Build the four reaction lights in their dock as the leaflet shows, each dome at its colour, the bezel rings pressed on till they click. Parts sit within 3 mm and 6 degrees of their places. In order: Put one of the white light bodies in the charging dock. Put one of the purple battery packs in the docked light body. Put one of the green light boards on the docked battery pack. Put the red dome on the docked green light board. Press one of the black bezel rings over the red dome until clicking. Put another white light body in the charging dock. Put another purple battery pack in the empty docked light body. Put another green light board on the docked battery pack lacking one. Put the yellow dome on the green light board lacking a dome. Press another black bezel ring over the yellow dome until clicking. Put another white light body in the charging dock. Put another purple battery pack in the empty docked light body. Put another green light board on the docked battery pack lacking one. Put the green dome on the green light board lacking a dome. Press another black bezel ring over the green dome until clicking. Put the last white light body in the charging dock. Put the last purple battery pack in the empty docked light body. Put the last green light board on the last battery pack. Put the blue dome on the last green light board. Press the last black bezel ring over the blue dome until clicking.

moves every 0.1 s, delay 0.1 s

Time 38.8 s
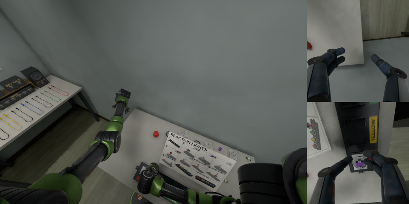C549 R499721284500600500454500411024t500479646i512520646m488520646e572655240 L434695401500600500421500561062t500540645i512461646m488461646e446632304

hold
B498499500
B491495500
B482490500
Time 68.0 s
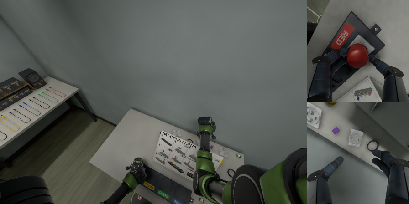C549 R601714352500600500403500476069t500456645i512543646m488543646e559655265 L473740296497600499483501599044t500532645i512470646m488471646e425653219

R495499499501507500500 L499483499
R490500499500515500500 L497465500t500501500i500499500m500498500
R482501500500526500500 L489445505500497500500t500498500i500502500m500501501
R476504501500534500500 L479432513500494500500t500496500i500504500m500503501
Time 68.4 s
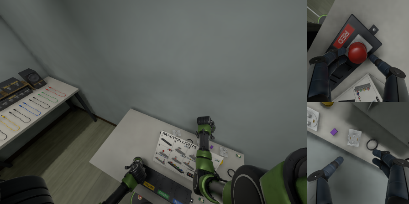C549 R599715352500600500401500485069t500456645i512543646m488543646e559655265 L473734296497600499483500599054t500536645i512465646m488466646e424652217

R473509502500539500500 L464433527500489499500t500489500i500511500m500511500
R471516502500541500500 L450443539501486499500t500488500i500512500m500512500
R471528502500542500500 L440460547501483499500t500492500i500508500m500507500
R472541502499541500500 L437475549501482499500t500497499m500503499
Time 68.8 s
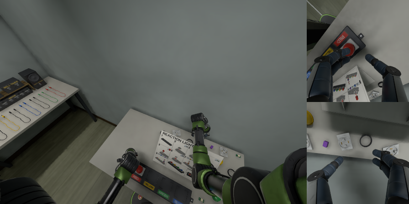C549 R592717353500600501402500522069t500456645i512543646m488543646e559654272 L464716304499600499473501596036t500527645i512474647m488474647e428652212

R477555501499535500500 L444487542501484499500t500498500i500503500m500503500
R482562501500526500500 L456494532501488500500t500498500i500502500m500502500
R488557500500517500500 L472497519501493501500t500494499i500504499m500504499
R493545499 L486498509t500499500i500501500m500501500
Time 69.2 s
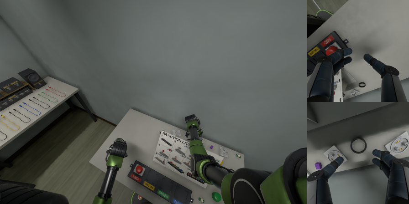C549 R583736353500600500420500560069t500456645i512543646m488543646e559650282 L445709318501600499456501590026t500522645i512479646m488478646e440654216

R497527498 Lt500497499i500504499m500503499
R499513498 Lt500501501i500500501m500500501
Lt500498500i500501500m500501500
Lt500502501i500499501m500499501
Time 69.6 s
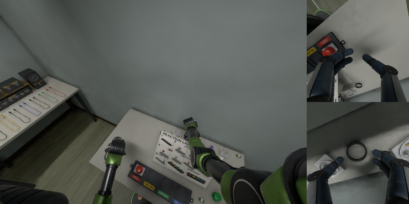C549 R582745353500600500424500564069t500456645i512543646m488543646e559647290 L443709320500600500454500589022t500520645i512481646m488480646e441655218

hold
hold
R499510497
R499518495t500505500i500496500m500495500
R499517495t500512500i500488500m500488500
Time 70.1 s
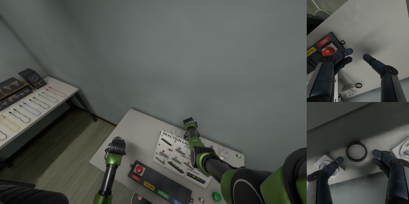C549 R582746353500600500424500564069t500456645i512543646m488543646e559646290 L443709320500600500454500589024t500521645i512480647m488479647e441655218

Rt500512500i500488500m500488500
Rt500503500i500498500m500498500
Rt500510498i500493499m500494499
Rt500518496i500486498m500489498
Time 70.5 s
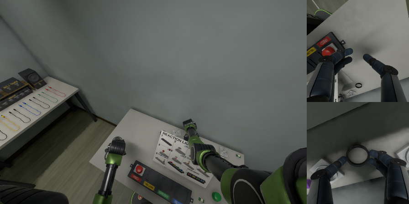C549 R582750353500600500423500564052t500465645i512535646m488533646e560645294 L443709320500600500454500589024t500521645i512480647m488479647e441655218

R498501498t500521494i500483497m500485497
R492490500499497501500t500521494i500480496m500484497
R482478504498493501500m500484497
R466463512497484503500
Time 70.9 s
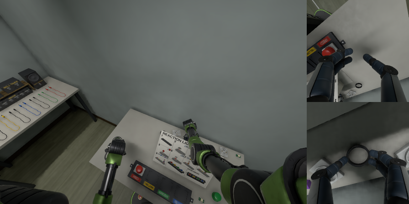C549 R581750353499600500423500564048t500468644i512535646m488532646e559645293 L443709320500600500454500589024t500521645i512480647m488479647e441655218

R450455517495476504500i500480496
R437449520494469505500
R430448521494465505500
R429450520494464504500
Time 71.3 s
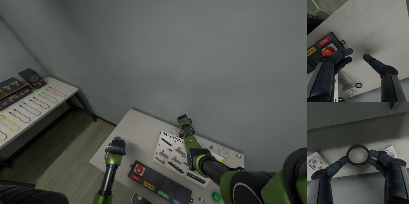C549 R568737358496600495411499545048t500468644i512535646m488532646e554647288 L443709320500600500454500589024t500521645i512480647m488479647e441655218

R431454517494464503500
R438459513495467502500
R444463510496470502500
R449467506496473501500
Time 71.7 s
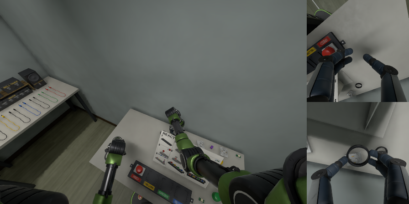C549 R546722363497599487400498507048t500468644i512535646m488532646e546647289 L443709320500600500454500589024t500521645i512480647m488479647e442655218

R451469503497475501500
R451472500498475500500
R451474496499475500500
R451477492500475500500
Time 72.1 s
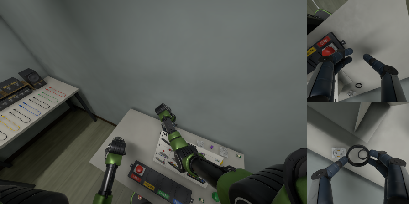C549 R529712365501599483403497478048t500468644i512535646m488532646e540646289 L443709320500600500454500589024t500521645i512480647m488479647e442655218

R453480488501476500500
R457484485502476501500
R460488482502476501500
R465493479503476502500
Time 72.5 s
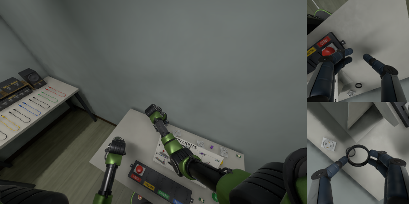C549 R514705362506599484412497452048t500468644i512535646m488532646e535647285 L443709320500600500454500589024t500521645i512480647m488479647e442655218

R469496478503476502500
R473500477503477503500
R476502476503477503500
R478506475503477504500
